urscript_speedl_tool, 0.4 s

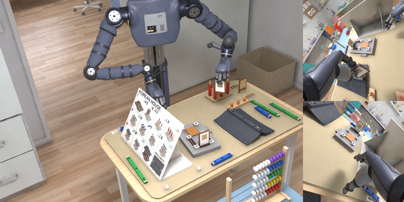R -56 1160 1726, 0 100 0, 44 0 -90, 96, tips 15 -12 123, 21 106 124, 4 106 125, -13 107 122, -28 104 102. L 288 1029 1722, 1 100 1, 43 -1 90, 3, tips 15 -37 124, 23 -55 125, 7 -54 126, -11 -42 56, -22 -42 51. Base. Camera 1263, -5 55 84, 100 9 0

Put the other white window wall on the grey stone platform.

speedl(in_tool([0.000, 0.000, 0.000, 0.00, 0.00, 0.00]), a=5) # right
rq_move(0) # right
set_thumb([0.000, 0.000, 0.000]) # right
set_index([0.000, 0.000, 0.000]) # right
set_middle([0.000, 0.000, 0.000]) # right
set_ring([0.000, 0.000, 0.000]) # right
set_little([0.000, 0.000, 0.000]) # right
speedl(in_tool([0.031, -0.192, 0.003, 0.02, 0.00, 0.34]), a=5) # left
rq_move(255) # left
set_thumb([0.000, 0.000, 0.000]) # left
set_index([0.000, 0.000, 0.000]) # left
set_middle([0.000, 0.000, 0.000]) # left
set_ring([0.000, 0.000, 0.000]) # left
set_little([0.000, 0.000, 0.000]) # left
set_base([0.000, 0.000, 0.000])
